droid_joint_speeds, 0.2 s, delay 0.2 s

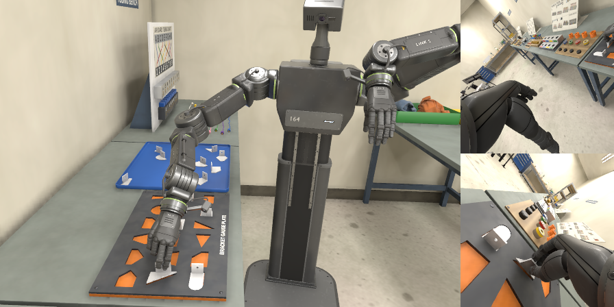R joints 61 41 -68 60 43 -36 20, 708 -342 41, 21 -19 -96, 97 16 18, 0, tips 12 34 104, 20 45 105, 6 45 105, -8 36 47, -18 35 43. L joints 141 40 -120 125 87 -67 83, 459 117 324, 0 0 -100, -100 0 0, 81, tips 13 10 103, 18 -89 104, 3 -90 105, -11 -90 102, -24 -88 86. Torso joints 760. Base. Camera 1340 -87 571, -92 -15 -35, -18 98 4

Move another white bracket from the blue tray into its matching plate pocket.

[0.09, -0.09, -0.06, -0.13, 0.10, -0.16, -0.16, 1.00, 0.000, 0.000, 0.000, 0.000, 0.000, 0.000, 0.000, 0.000, 0.000, 0.000, 0.000, 0.000, 0.000, 0.000, 0.000, 0.00, 0.00, 0.00, 0.00, 0.00, 0.00, 0.00, 0.00, 0.000, 0.000, 0.000, 0.000, 0.000, 0.000, 0.000, 0.000, 0.000, 0.000, 0.000, 0.000, 0.000, 0.000, 0.000, 0.000, 0.000, 0.000, 0.00]
